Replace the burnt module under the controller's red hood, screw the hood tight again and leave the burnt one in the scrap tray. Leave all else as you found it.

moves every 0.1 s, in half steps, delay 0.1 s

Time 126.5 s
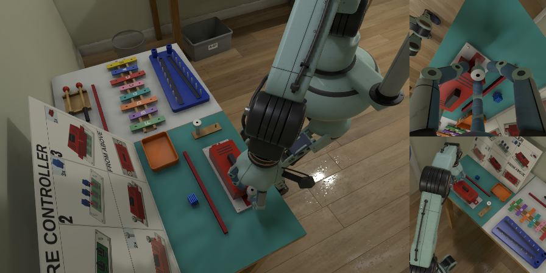C554 R526639313500600500408500462034t500475646i522513647m478512646e559532380

R500500500500606500500
R500500500500604500500
R500500500500606500500
R500500500500606500500
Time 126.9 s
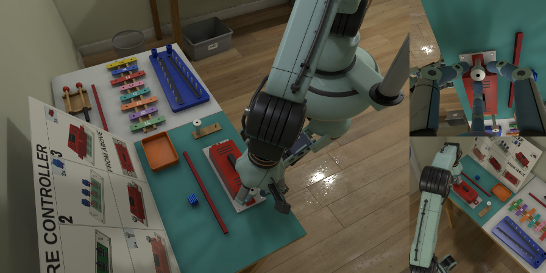C554 R526639313500600500405500531034t500475646i522513647m478512646e559532380

R500502500500606500500
R500500500500606500500
R500500500500606500500
R500500500500604500500
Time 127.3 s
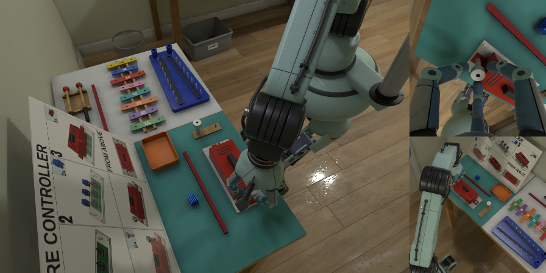C554 R526639313500600500456500590034t500475646i522513647m478512646e559532380

R502500501500598500500
R500498500500562500500
hold
R500500500
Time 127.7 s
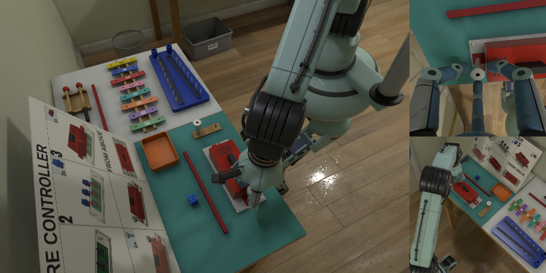C554 R526639313500600500521500598034t500475646i522513647m478512646e559532380

hold
Rt500504500i496497500m503498500
hold
Ri496497500
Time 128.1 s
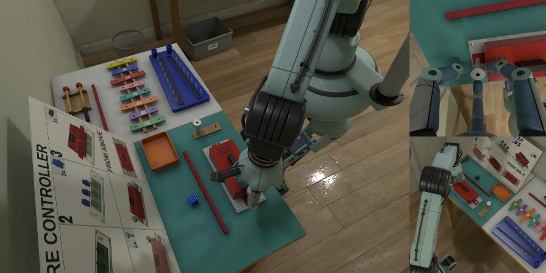C554 R526639313500600500522500598029t500478646i520511647m480511646e559532380

Rt500504501i495498500m503498501
Rt500504501i495498500m503498501
Rt500504500i498499500m504498500
Rt500500499i500500499m505497500
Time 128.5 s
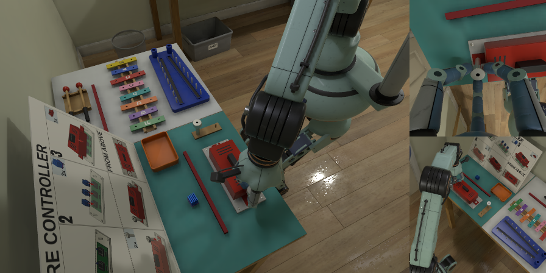C554 R526638313500600500522500598022t500481647i517510647m483510647e559532380

Ri500500499m503498499
Rt500507498i491495497m506496497
Rt500512496i486492494m510494494
Ri486492494m511494494
hold
Ri487492493m511494494
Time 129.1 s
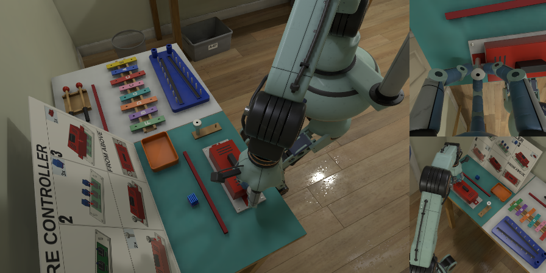C554 R526639313500600500522500598020t500482647i516509647m485509646e559532380

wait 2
R500498500
R500496500
R500496500500490500500
R500496500500476500500t500512495i485491492m513493493
R500498500500460500500t500513494i484490491m514492492
R500498500500448500500t500514494i483488490m516492491
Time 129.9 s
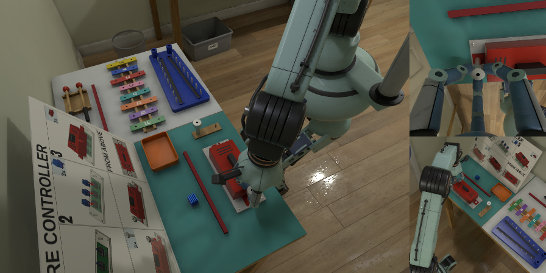C554 R526638313500600500513500599019t500482647i516510647m485508647e559532380

R500498500500434500500
R500498500500424500500m517492491
R502498501500412500500
R502498501500406500500
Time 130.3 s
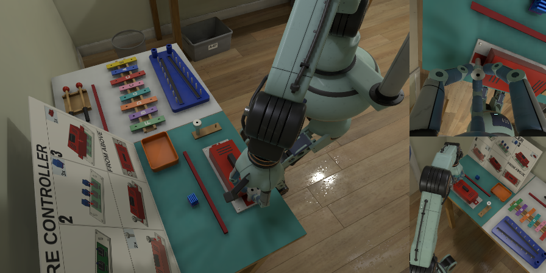C554 R526638313500600500465500594019t500483647i515510647m485508647e559532380

R502498501500402500500
R502498501500402500500
R500498500500402500500
R500498500500402500500i484487490
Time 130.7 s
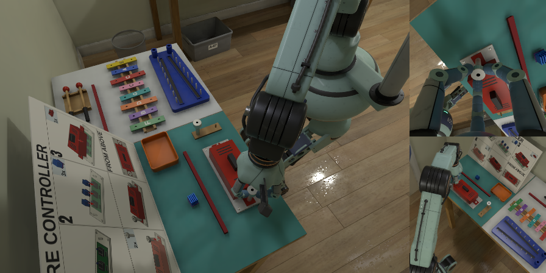C554 R526638313500600500412500547019t500483647i515510647m485508647e559532380

R500498500500402500500
R500498500500402500500
R500498500500402500500
R500498500500402500500
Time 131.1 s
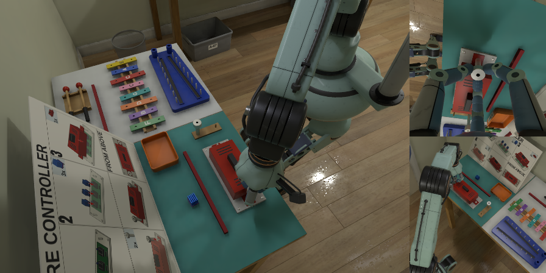C554 R526638313500600500406500466019t500483647i515509647m485509647e559531380

R500500500500400500500
R498500499500400500500
R499500497500400500500
R501500498500402500500
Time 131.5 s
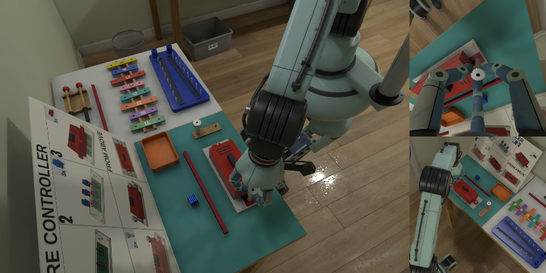C554 R526638313500600500455500411019t500483647i515509647m485509647e559531380

R500500500500402500500
R500500500500402500500
R500500500500400500500
R500500500500402500500
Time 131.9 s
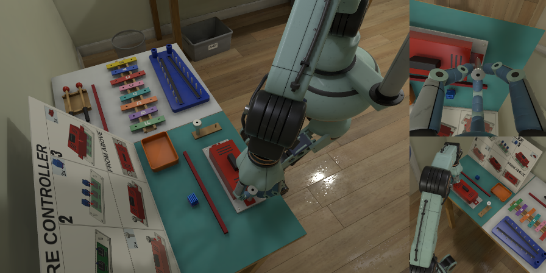C554 R526638313500600500519500402019t500483647i515509647m485509647e559531380

R500500500500402500500
R500500500500402500500
R502500501500402500500
R502500501500402500500
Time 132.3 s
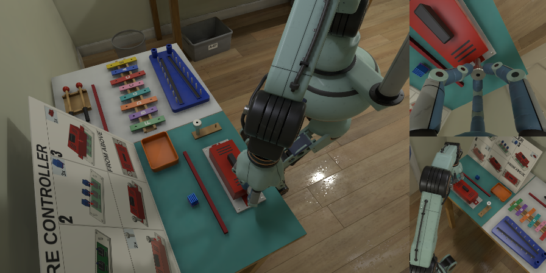C554 R526638313500600500586500449019t500483647i515509647m485509647e559532380

R500500500500402500500t500513493i484487490m517493490
R500500500500402500500
R500500500500402500500
R500500500499402502500
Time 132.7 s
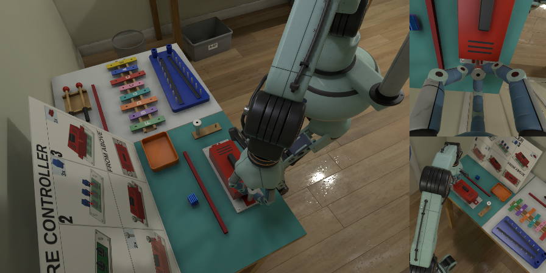C554 R526638313500600500598500521019t500483647i516508647m486509646e559532380

R500500500499402502500m515492492
R500500500500408500500
R500500500500444500500
R500500500500480500500
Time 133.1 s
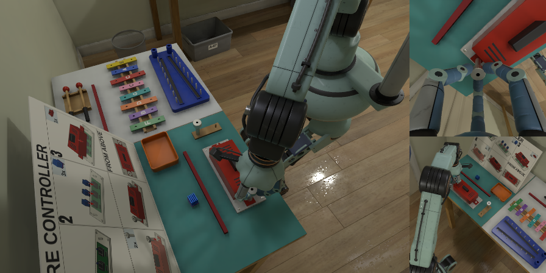C554 R526638313500600500567500574019t500483647i516508647m486509646e559532380

hold
hold
R500498500500500500500
R502494501
R502488501i483489490
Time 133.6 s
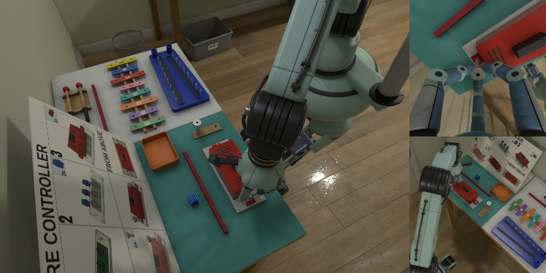C554 R526638313500600500560500580019t500483647i516508647m486509646e559532380

R500482500
R501478498
R501476498
R500474500t501512495i485491492m512493494
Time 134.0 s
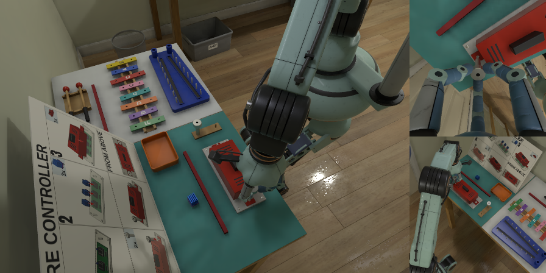C554 R526634313500600500560500580019t500483646i516509647m486509646e560530382

R499472502t501510496i488492494m510494495
R500470500t501510496
R500470500
R499472502i488491493
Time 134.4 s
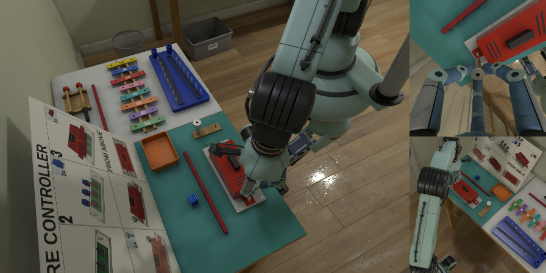C554 R526628313500600500560500580019t500482647i516509647m485508646e561528384

R497474501
R497478503501506498500
R498480505500512500500
R495484511500516500500
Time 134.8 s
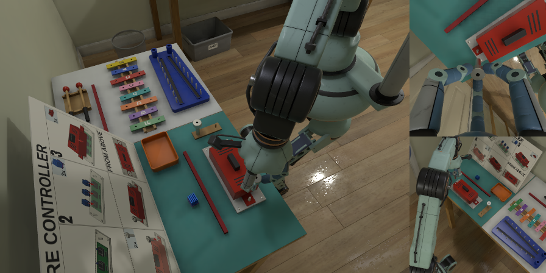C554 R526623313500600500561500579019t500482647i516509647m485508646e561527385

R494488519500518500500
R491494529500520500500
R489498534500522500500
R486500540500524500500
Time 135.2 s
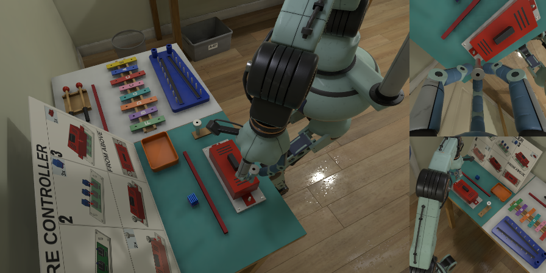C554 R524620318500600500573500569019t500482647i516509647m485508646e562524390

R485500544500524500500
R482500549500524500500
R483500554503524499500
R483500558503526499500
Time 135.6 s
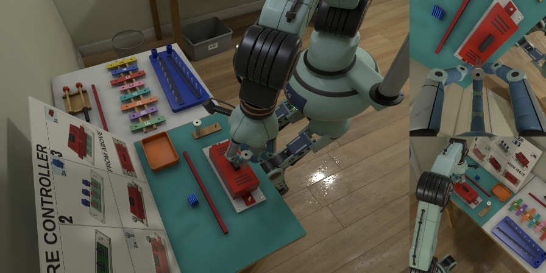C554 R521620327500600499583500556019t500482647i516509647m485508646e562521395

R482500560500526500500
R481500562500526500500
R480500563502526501500
R481500562502526501500
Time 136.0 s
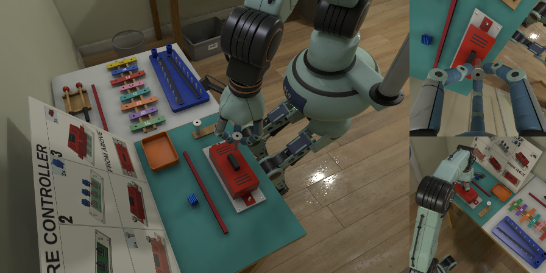C554 R517620342500600500593500536019t500482647i516509647m485508646e563517404

R482500560500526500500
R480498559500526500500
R481498557502526501500
R481498553502526501500
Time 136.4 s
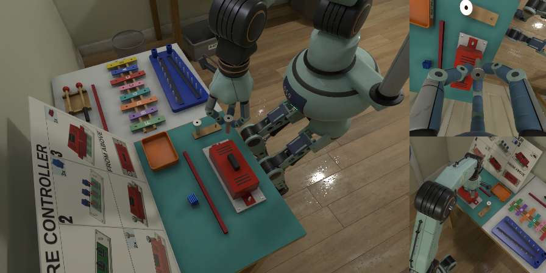C554 R513620353500600499598500519019t500482647i516509647m485508646e565515409

R482500551502526501500
R483500547500524500500
R487502543500522500500
R491506535502522501500
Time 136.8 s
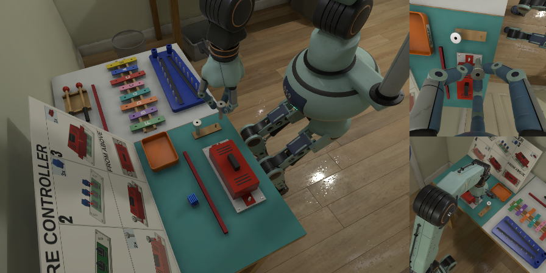C554 R509620365500600499600500500019t500482647i516509647m485508646e566513413

R493512530502522501500
R495518522500520500500
R495522515500516500500
R497524507500512500500t501511495i487491493m510495495
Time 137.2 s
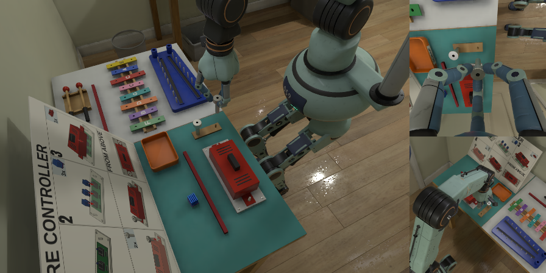C554 R507623372500600500598500482019t500482647i516509647m485508646e565513415

R498526504
R500526500
R500526500
R499526497
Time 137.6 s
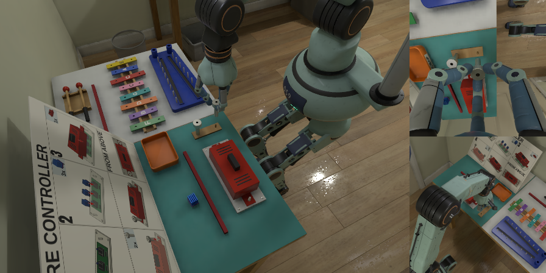C554 R507628372500600500598500478019t500482647i516509647m485508646e563514414

R499524497
R500522500
R500518500
R500510500
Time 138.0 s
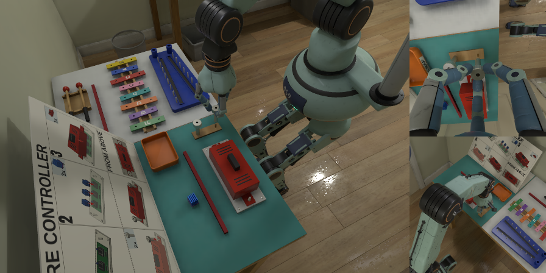C554 R507634372500600500598500478019t500482647i516509647m485508646e560516411

R500506500
hold
hold
hold
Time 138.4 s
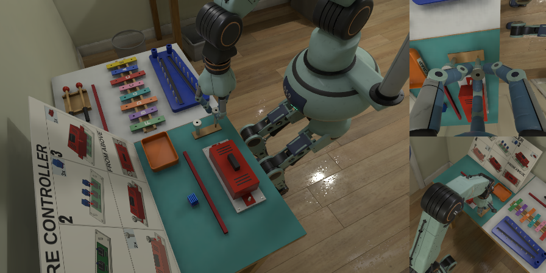C554 R506635372500600500598500478019t500482647i516509647m485508646e560516411

R502502501
R502506501
R502506501
R500506500
R500506500
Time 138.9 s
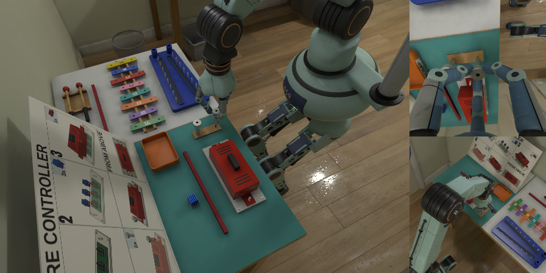C554 R507637372500600500598500478019t500482647i516509647m485508646e559516411

R499506502
R499506502
R500508500
R500508500
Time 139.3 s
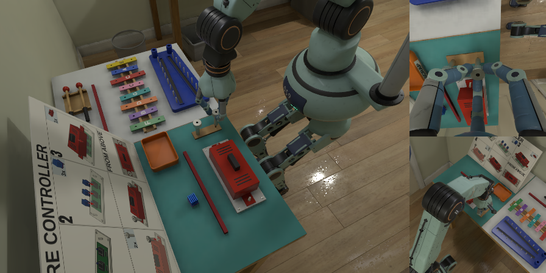C554 R507638372500600500598500478019t500482647i516509647m485508646e559517411

R500508500
R500508500
R501508498
R501508498
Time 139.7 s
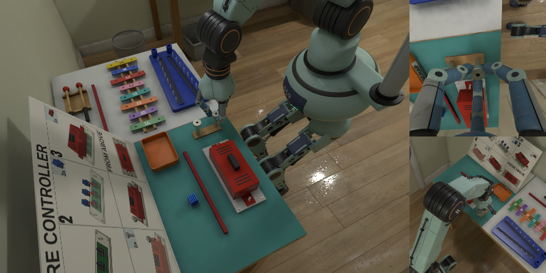C554 R507640372500600500598500478019t500482647i516509647m485508646e558517410

R500506500
R500504500
hold
hold
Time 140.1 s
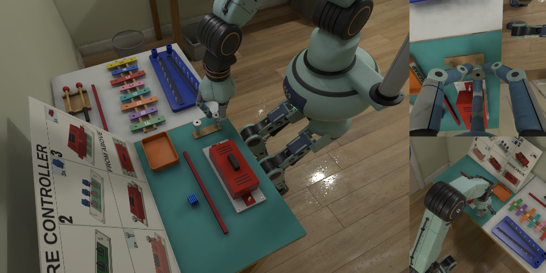C554 R507641372500600500598500478019t500482647i516509647m485508646e557518409

hold
Rt500505498i493495497m505497498
Rt500501500i499500500m501500500
Rt500498500i502501500m498501500
Rt500496500i504502500m497502500
Rt500490499i509504499m492505499
Ri508504499
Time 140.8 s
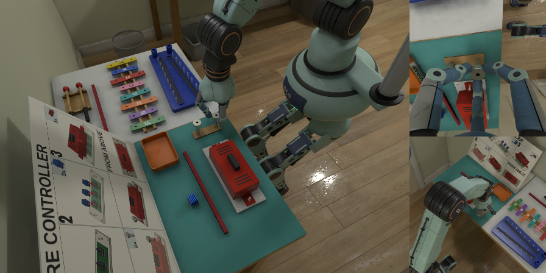C554 R507641372500600500598500478025t500479647i518511647m482510647e557518409

Ri505503500
Rt500498500
hold
Rm500500501
R500498500t500501500
R498494499
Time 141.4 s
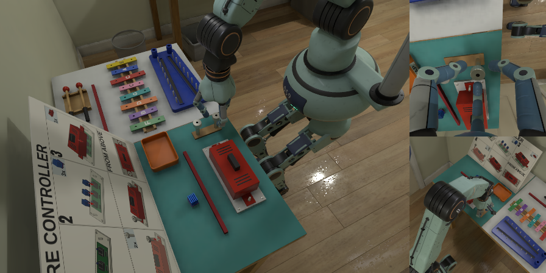C554 R507641372500600500598500478041t500471646i525514647m475514646e557518409

R498488499
R500482500
R502476501
R502472501
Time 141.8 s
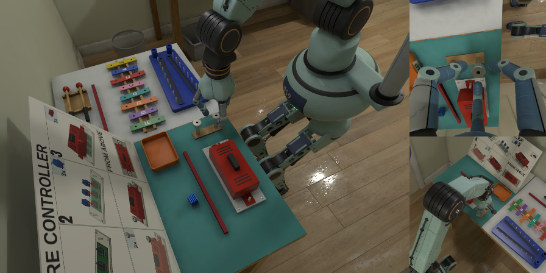C554 R507638372500600500598500478040t500472646i525514647m476514647e559516411

R500478500
R500490500
hold
hold
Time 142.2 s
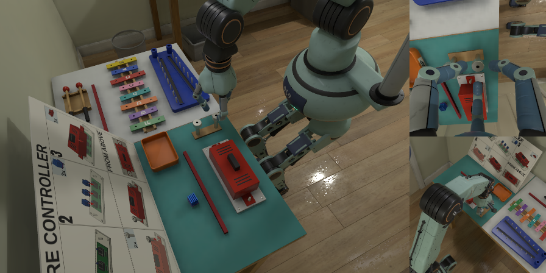C554 R507634372500600500598500478040t500472646i525514647m476514647e561515412

R500498496500496500500t500497501i501501500m498501500
R502492490500490500500
R506486483500486500500t500498500
R507482475500484500500
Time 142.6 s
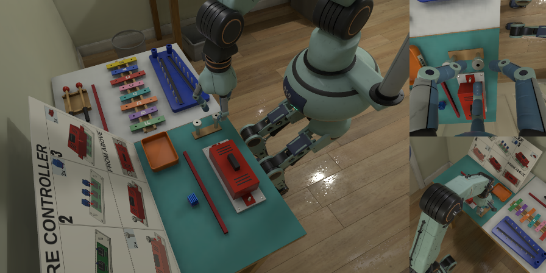C554 R507633371500600500599500483043t500470647i525515647m474515647e561515411

R510484467500482500500
R510486463500482500500
R511490457500482500500
R512496453500482500500
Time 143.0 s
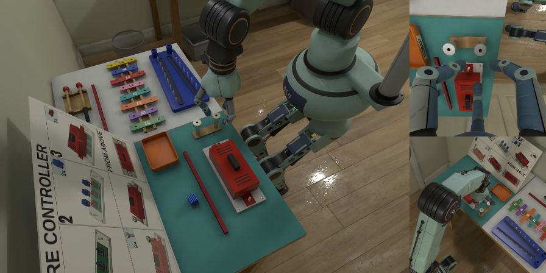C554 R509629363500600500600500497044t500470647i526515647m474515647e562516409

R512500448500480500500
R515500447501480498500
R515500447498482499500
R514502449498482499500
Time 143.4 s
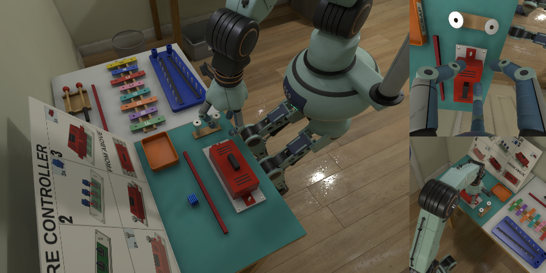C554 R512629352500600500599500511044t500470647i526515647m474515647e561518404

R513504451500480500500
R515506452500480500500
R514508454498482499500
R512510459498482499500
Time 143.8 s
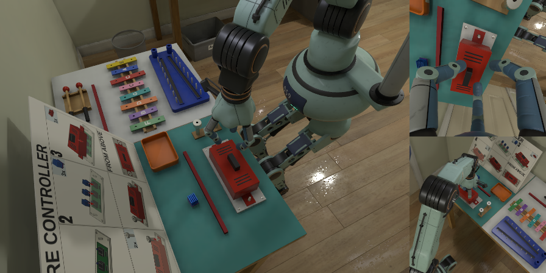C554 R515630341500600500597500526044t500470647i526515647m474515647e560521398

R508510467500484500500
R508508473500484500500
R506508481498484499500
R503506488498488499500
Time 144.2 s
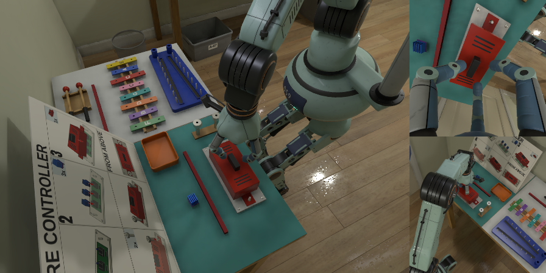C554 R517632334500600500592500538044t500470647i526515647m474515647e559523394

R502504495500494500500
hold
hold
hold
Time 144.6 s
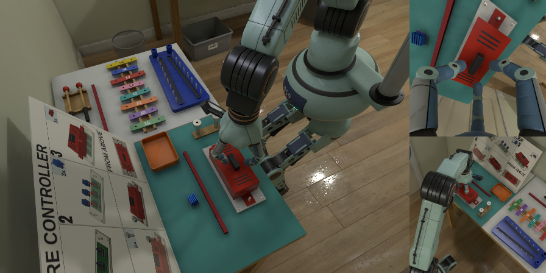C554 R518633333500600500591500542044t500470647i526515647m474515647e559523394

R500504500
R500510500
R500514500
R500516500
R500518500
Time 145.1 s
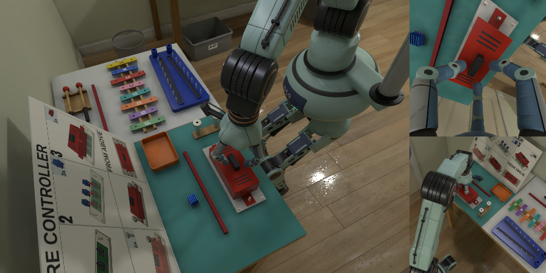C554 R518635333500600500591500542044t500470647i526515647m474515647e558524393

R499518502
R500516500
R501512498
R501506498
